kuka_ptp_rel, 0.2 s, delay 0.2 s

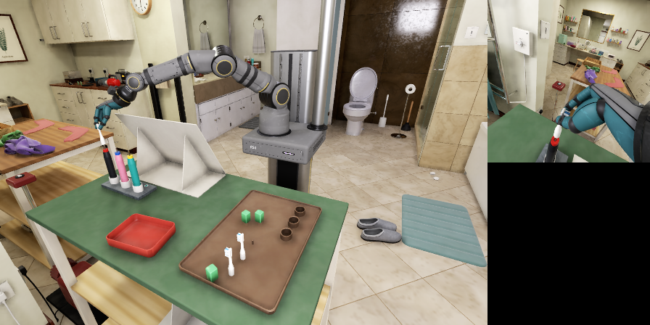R joints 29 51 -32 61 29 24 39, 537 -485 248, 53 -4 -85, 2 -100 7, 1, tips 16 29 104, 15 48 105, 6 37 53. Torso joints 582. Base. Camera 1044 420 507, -78 -46 -43, -49 87 -4

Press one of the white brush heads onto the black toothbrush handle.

PTP_REL {A1 0.04, A2 0.26, A3 0.22, A4 0.24, A5 0.09, A6 -0.53, A7 -0.10}
GRIP(0.0)
